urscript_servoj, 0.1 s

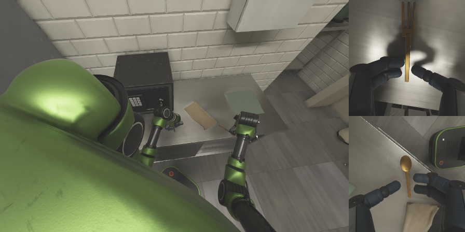R joints -19 15 100 -13 -78 -160, 585 -76 953, -2 0 -100, -100 4 2, 22, tips 0 -20 130, 12 19 131, -12 19 130. L joints 20 -19 127 32 -87 126, 369 266 901, -3 2 -100, 77 -63 -4, 13, tips 0 16 128, 12 -12 129, -12 -15 131. Torso joints 680. Camera 87 42 1670, 41 31 -86, 61 -80 0
servoj([-0.3236, 0.2606, 1.7395, -0.2309, -1.3543, -2.8009]) # right
rq_move(211) # right
set_thumb([0.000, -0.020, 0.130]) # right
set_index([0.012, 0.019, 0.131]) # right
set_middle([-0.012, 0.019, 0.130]) # right
servoj([0.3408, -0.3238, 2.2162, 0.5554, -1.5180, 2.1946]) # left
rq_move(228) # left
set_thumb([0.000, 0.016, 0.128]) # left
set_index([0.012, -0.012, 0.129]) # left
set_middle([-0.012, -0.015, 0.131]) # left
set_torso([0.680])

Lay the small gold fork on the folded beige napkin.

rq_move(210) # right
set_index([0.012, 0.019, 0.130]) # right
rq_move(212) # left
set_thumb([0.000, 0.020, 0.129]) # left
set_index([0.012, -0.019, 0.130]) # left
set_middle([-0.012, -0.019, 0.131]) # left
